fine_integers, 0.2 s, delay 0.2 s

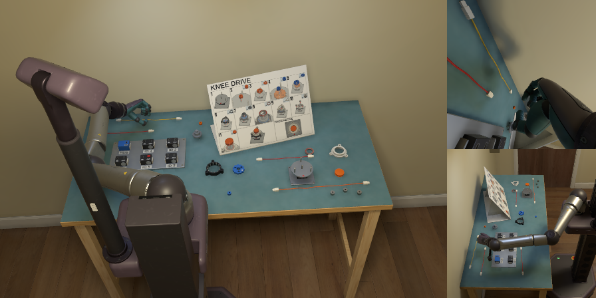R 690 163 89, -9 -72 -69, 98 -19 6, 12, tips 17 27 106, 17 66 108, 6 43 74, -10 40 66, -22 39 60. Base. Camera -791 -227 1429, 69 4 -72, -1 -100 -7
69049,16266,8931,19285,15514,-7647,1237,1680,2743,10625,1731,6625,10784,605,4335,7431,-1008,4031,6641,-2151,3906,6007,0,0,0

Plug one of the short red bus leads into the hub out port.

69365,16522,7756,19064,15105,-8067,1241,1677,2755,10572,1679,6610,10803,573,4350,7401,-1012,4034,6663,-2126,3915,6012,18,-16,-2
